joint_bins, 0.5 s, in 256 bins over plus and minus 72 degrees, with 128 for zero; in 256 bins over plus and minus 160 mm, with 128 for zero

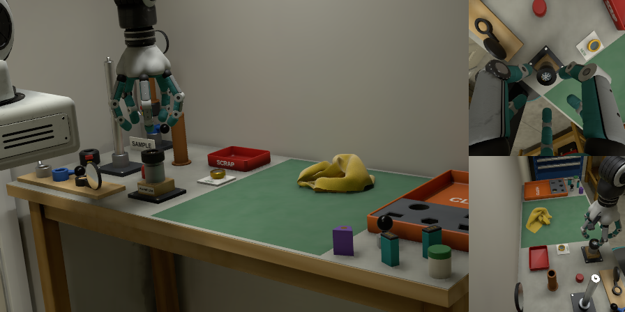R joints -26 26 115 0 39 115, 489 210 157, 0 0 -100, 2 -100 0, 76, tips 0 -49 147, 41 -13 147, 26 36 147, -26 36 147, -42 -14 147. Torso joints 780. Base. Camera -351 -1066 469, 61 75 -25, 76 -65 -8

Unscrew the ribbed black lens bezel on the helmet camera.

128 132 127 128 126 211 117 128 128 130 135 126 130 132 134 130 124 133 130 121 127 130 128 128 128 128
